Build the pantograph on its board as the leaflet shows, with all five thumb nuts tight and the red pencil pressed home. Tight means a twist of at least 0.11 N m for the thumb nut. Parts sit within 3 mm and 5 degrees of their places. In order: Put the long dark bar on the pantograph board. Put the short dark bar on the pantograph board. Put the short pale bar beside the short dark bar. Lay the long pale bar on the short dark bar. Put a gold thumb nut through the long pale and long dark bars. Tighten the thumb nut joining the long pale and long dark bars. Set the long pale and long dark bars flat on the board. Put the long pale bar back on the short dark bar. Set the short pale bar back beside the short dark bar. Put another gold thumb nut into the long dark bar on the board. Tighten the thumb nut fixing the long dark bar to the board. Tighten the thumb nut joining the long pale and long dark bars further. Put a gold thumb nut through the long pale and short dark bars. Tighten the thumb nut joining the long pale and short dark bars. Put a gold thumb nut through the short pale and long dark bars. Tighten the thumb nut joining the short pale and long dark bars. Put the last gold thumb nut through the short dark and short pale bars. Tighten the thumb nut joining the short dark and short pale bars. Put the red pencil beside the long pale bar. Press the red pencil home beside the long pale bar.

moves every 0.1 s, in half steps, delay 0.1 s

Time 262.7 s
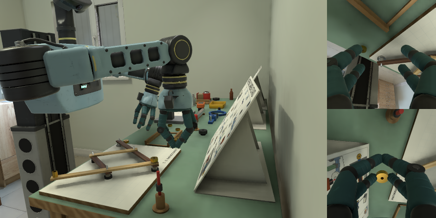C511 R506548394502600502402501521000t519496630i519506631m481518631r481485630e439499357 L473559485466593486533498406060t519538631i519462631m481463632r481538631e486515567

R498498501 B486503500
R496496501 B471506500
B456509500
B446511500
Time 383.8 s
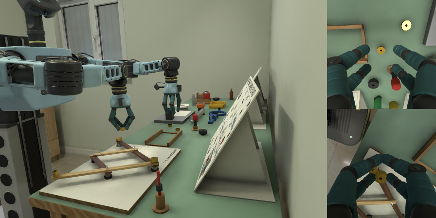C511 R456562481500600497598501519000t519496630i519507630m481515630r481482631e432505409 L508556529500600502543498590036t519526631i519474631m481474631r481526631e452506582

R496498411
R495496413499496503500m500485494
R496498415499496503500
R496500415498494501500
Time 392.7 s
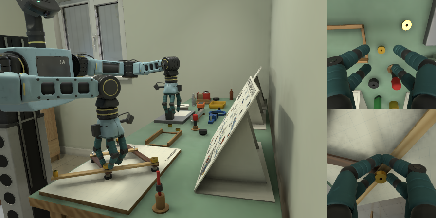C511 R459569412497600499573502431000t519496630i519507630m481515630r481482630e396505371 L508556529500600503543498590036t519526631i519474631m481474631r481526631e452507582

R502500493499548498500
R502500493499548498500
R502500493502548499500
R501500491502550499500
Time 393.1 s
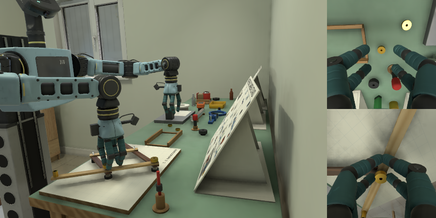C511 R459569411497600499554501416000t519496630i519507630m481515630r481482630e396505371 L508556529500600503543498590036t519526631i519474631m481474631r481526631e452507582

R499500492500550500500
R499500492500550500500
R499500492500548500500
R499500492500546500500
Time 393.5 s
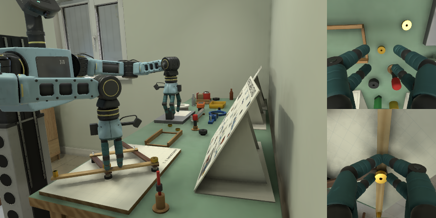C511 R460569410497600501524502403000t519496630i519507630m481515630r481482630e395505371 L508556529500600503543498590036t519526631i519474631m481474631r481526631e452507582

R498500494499532498500
hold
hold
hold
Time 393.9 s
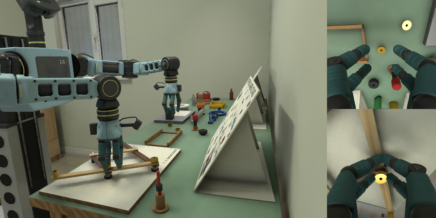C511 R459569409497600502503502400000t519496630i519507630m481515630r481482630e395506370 L508556529500600503543498590036t519526631i519474631m481474631r481526631e452507582

hold
R499500496500516500500
R498500494500532500500
R498500492500546500500
R496500493500548500500e497494499
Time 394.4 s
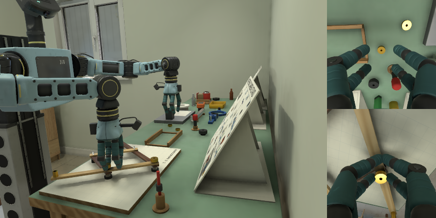C511 R459569408497600502498502400000t519496630i519507630m481515630r481482630e394506370 L508556529500600502543498590036t519526631i519474631m481474631r481526631e452507582

R496500493500548500500
R496500493500548500500
R496500493500548500500
R493500492500550500500
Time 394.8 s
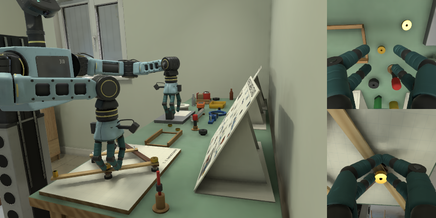C511 R459569407498600503471502404000t519496630i519507630m481515630r481482630e394505370 L508556529500600503543498590036t519526631i519474631m481474631r481526631e452506582

R493500492498550501500
R494500494498550501500
R494500494500548500500
R492500494500548500500
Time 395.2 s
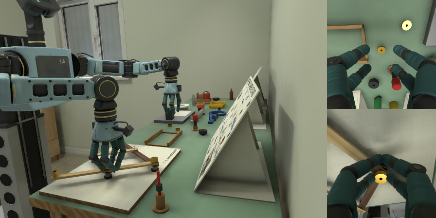C511 R458569406498600503445501417000t519496630i519507630m481515630r481482630e393505370 L508556529500600503543498590036t519526631i519474631m481474631r481526631e452506582

R492500494500548500500
R492500496500548500500
R492500496500548500500
R491500497500548500500
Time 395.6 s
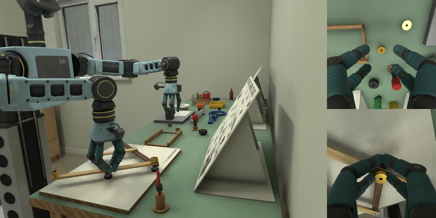C511 R457569406499600503421501438000t519496630i519507630m481515630r481482630e391505369 L508556529500600503543498590036t519526631i519474631m481474631r481526631e452506582

R491500497500548500500
R491500499500550500500
R491500499498550501500
R491500499498548501500
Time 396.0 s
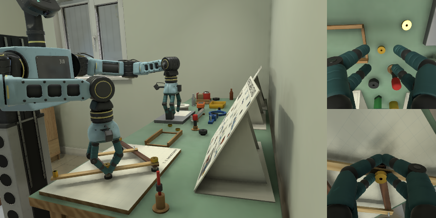C511 R456569406500600504408501460000t519496630i519507630m481515630r481482630e390506369 L508556529500600503543498590036t519526631i519474631m481474631r481526631e452506582

R489500499500548500500
R489500499500548500500
R490500501500548500500
R490500501500548500500
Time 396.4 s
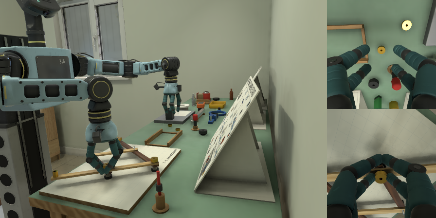C511 R455569406501600503400501491000t519496630i519507630m481515630r481482630e389506368 L508556529500600503543498590036t519526631i519474631m481474631r481526631e452506582

R490500501500550500500
R492500501500546500500e499494498
R494500502500534500500
R496500501
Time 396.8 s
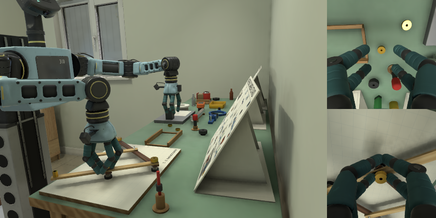C511 R454569406502600503401501516000t519496630i519507630m481515630r481482630e387506368 L508556529500600503543498590036t519526631i519474631m481474631r481526631e452507582

hold
hold
hold
R496500501500516500500
R494500502500532500500
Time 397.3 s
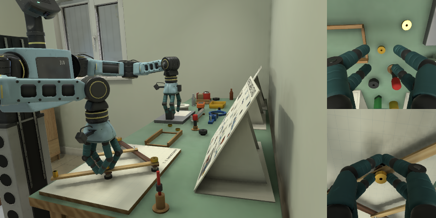C511 R453569406502600503404501527000t519496630i519507630m481515630r481482630e387505368 L508556529500600503543498590036t519526631i519474631m481474631r481526631e452507582

R492500502500544500500
R490500503498548501500
R491500505498548501500
R491500505500548500500
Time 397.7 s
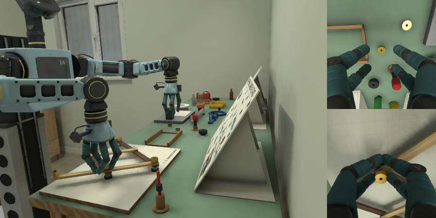C511 R453569407503600502412501547000t519496630i519507630m481515630r481482630e387505367 L508556529500600503543498590036t519526631i519474631m481474631r481526631e452507582

R494500506500548500500
R494500506500550500500
R494500506500550500500
R494500506500550500500
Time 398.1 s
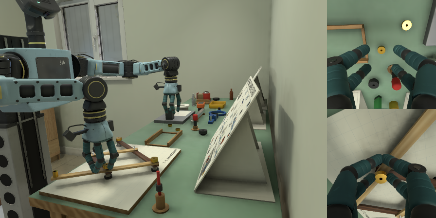C511 R452569408503600501428502570000t519496630i519507630m481515630r481482630e386505367 L508556529500600503543498590036t519526631i519474631m481474631r481526631e452507582

R494500506500548500500
R496500508500548500500
R496500508500548500500
R496498508500550500500
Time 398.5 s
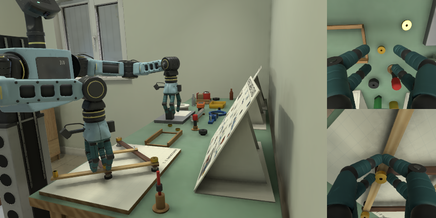C511 R452569409503600500451502587000t519496630i519507630m481515630r481482630e386506367 L508556529500600503543498590036t519526631i519474631m481474631r481526631e452507582

R496500508500548500500
R496500508500548500500
R499500509500548500500
R499500509500550500500
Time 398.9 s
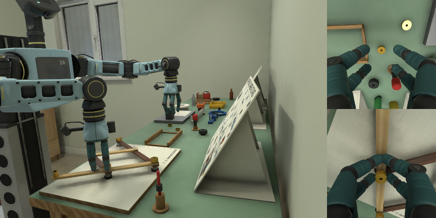C511 R452569410503600499478502597000t519496630i519507630m481515631r481482630e387506368 L508556529500600503543498590036t519526631i519474631m481474631r481526631e452507582

R499500509500550500500
R498500507500548500500e507496502
R500500506500548500500
R501500508500548500500
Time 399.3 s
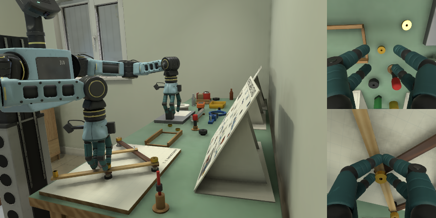C511 R452569411503600498506502600000t519496630i519507630m481515631r481482630e387507368 L508556529500600503543498590036t519526631i519474631m481474631r481526631e452507582

R501500508500550500500
R501500508502550499500
R501500508502548499500
R500500506500546500500
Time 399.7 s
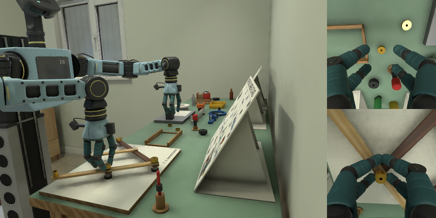C511 R452569412502600497531502595000t519496630i519507630m481515631r481482630e388507368 L508556529500600503543498590036t519526631i519474631m481474631r481526631e452507582

R499500504500532500500
hold
hold
hold
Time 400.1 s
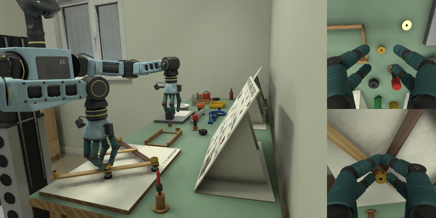C511 R453569413501600497553502585000t519496630i519507630m481515631r481482630e389507368 L508556529500600503543498590036t519526631i519474631m481474631r481526631e452507582

hold
Rt500506497i500488494m500487495r500513495
Rt500496499i500500498m500496498r500505498
Rt500484501i500513500m500506500r500496500
Rt500481501i500518501m500509501r500493501
Rt500485501m500510501r500492501
